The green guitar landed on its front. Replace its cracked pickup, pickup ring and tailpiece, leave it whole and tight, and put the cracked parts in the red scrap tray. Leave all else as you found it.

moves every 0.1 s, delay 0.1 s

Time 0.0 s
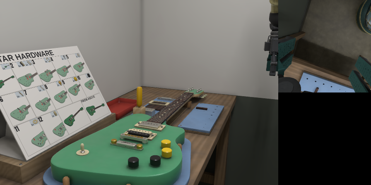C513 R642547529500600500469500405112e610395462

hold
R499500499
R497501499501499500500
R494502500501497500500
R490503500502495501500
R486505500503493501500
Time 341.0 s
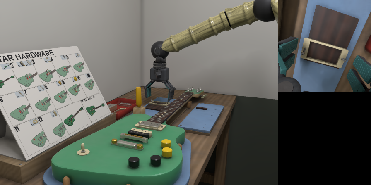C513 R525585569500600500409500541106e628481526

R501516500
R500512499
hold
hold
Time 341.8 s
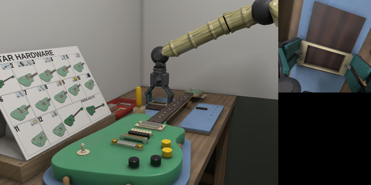C513 R525590569500600500409500542098e626484526

hold
R501498499500500500493
R501497499
R500497499
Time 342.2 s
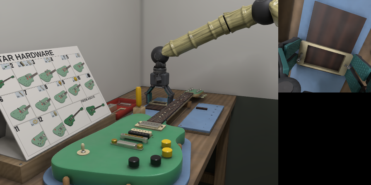C513 R525590569500600500409500542098e627483526

hold
hold
hold
hold
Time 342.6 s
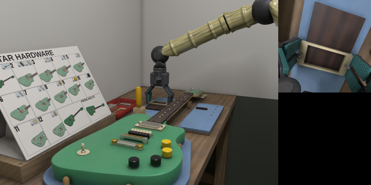C513 R525590569500600500409500542098e626483526

hold
hold
R501489499
R502478499
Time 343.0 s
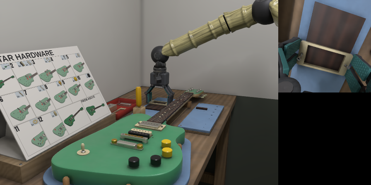C513 R525588569500600500409500542098e627482526

R502464499e511487499
R501456498e512485498
R498454490e510481496
R496458478e509479495
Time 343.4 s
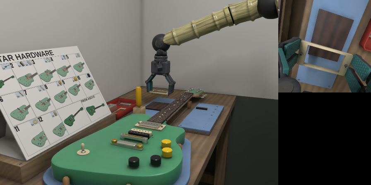C513 R525571567500600500409500542098e632476525

R493463462e509478494
R491468450e507478493
R489472446e503479492
R488475445e499479491
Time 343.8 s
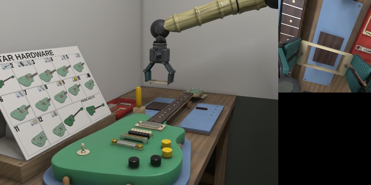C513 R522557548500600500409500542098e635466522

R488482443e496480490
R488488440e493482490
R486494438e488484489
R484498438e482485488
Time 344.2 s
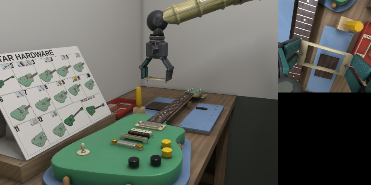C513 R518551523500600500409500542098e632458517

R484499439e481486488
R487499440e481486487
R488502440e479487486
R487506439e476489485
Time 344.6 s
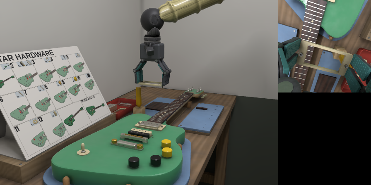C513 R512551497500600500409500542098e624451511

R486513441e472491484
R487518443e469494484
R489520443e468495483
R490521442e466496480
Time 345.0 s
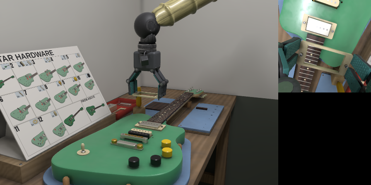C513 R508558471501600500409500542098e610447503

R489519443e466497479
R489517447e468498479
R492519458e472501482
R495522471e477505488
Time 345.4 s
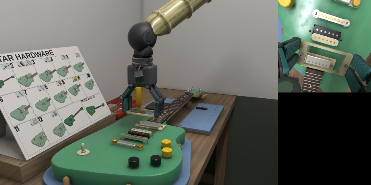C513 R504567449501600501409500542098e596446493

R497521485e484507494
R498516495e491507498
R499508499e497505501
R500502499e499501501
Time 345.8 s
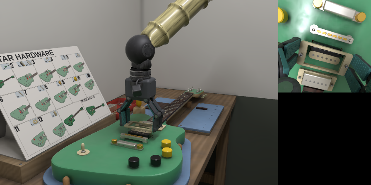C513 R503574445500600500409501542098e592448491

Re500499500
hold
hold
hold
hold
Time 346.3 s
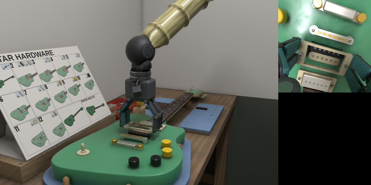C513 R503574445500600500409500541098e591448491

R499502500
R498505500
R498506500
R499506500
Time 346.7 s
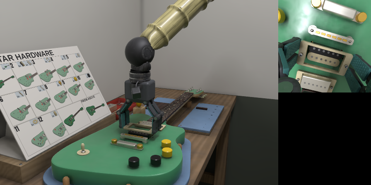C513 R502575445500600500409501542098e590449491

R500505499
R500505499
R500506500e498504501
R500500500
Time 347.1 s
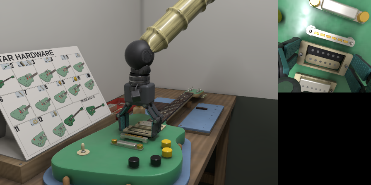C513 R502578445500600500409500541098e589450491

hold
hold
hold
hold
